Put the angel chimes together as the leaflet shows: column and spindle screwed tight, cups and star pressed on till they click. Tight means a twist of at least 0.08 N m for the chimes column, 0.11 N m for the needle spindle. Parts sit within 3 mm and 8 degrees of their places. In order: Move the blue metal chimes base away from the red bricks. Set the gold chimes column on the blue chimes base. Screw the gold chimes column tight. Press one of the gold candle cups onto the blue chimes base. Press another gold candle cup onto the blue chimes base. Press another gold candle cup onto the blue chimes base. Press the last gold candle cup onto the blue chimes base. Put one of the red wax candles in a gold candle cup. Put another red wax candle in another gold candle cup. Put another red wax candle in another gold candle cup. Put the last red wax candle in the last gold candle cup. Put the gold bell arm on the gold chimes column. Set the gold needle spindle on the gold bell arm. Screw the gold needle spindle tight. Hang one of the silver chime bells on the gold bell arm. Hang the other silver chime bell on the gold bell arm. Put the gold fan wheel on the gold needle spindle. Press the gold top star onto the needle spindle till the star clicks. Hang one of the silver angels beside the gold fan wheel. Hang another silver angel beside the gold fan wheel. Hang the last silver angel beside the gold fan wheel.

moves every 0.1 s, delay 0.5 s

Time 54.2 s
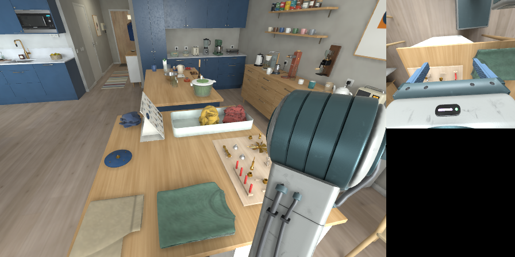C533 R598629340500600500401500485110e537530291 E491532

E604514
E571510
hold
hold
hold
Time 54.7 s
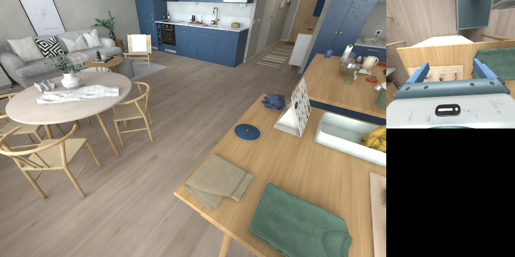C539 R647627228500600500423500564110e570527240 E540539

hold
hold
hold
hold
E495499
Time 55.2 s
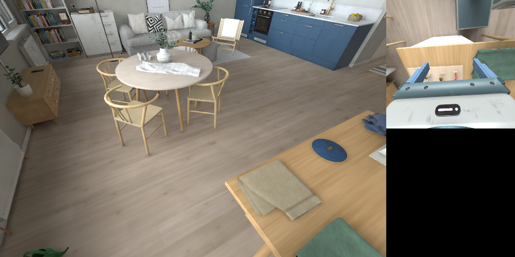C542 R636625172500600500453500588110e568526212 E562542

E477498
E448496
E414493
E384491
E360489
E346488
E342488
E349488
